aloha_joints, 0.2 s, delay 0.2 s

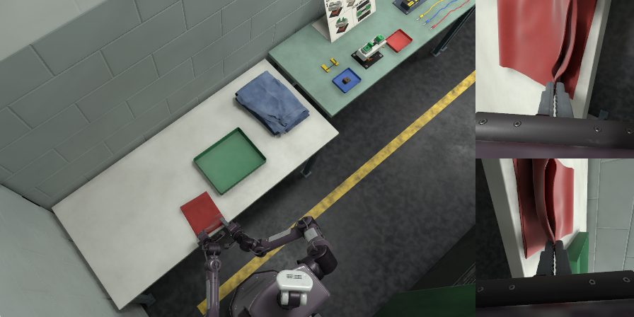R joints 32 25 -93 81 51 -39 -38, 554 -55 43, 92 8 -38, 38 2 92, 3. L joints 12 19 -41 92 2 -58 -48, 561 79 46, 61 -6 -79, -79 0 -61, 3. Torso joints 817. Base. Camera 145 190 2206, 28 -23 -93, -62 -78 1
[0.205, 0.328, -0.709, 1.601, 0.043, -1.005, -0.844, 0.03, 0.553, 0.442, -1.624, 1.406, 0.889, -0.674, -0.670, 0.02, 0.817, 0.000, 0.000, 0.000]

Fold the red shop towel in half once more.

[0.238, 0.320, -0.688, 1.600, 0.023, -1.010, -0.847, 0.05, 0.589, 0.516, -1.474, 1.536, 0.573, -0.808, -0.582, 0.02, 0.817, 0.000, 0.000, 0.000]
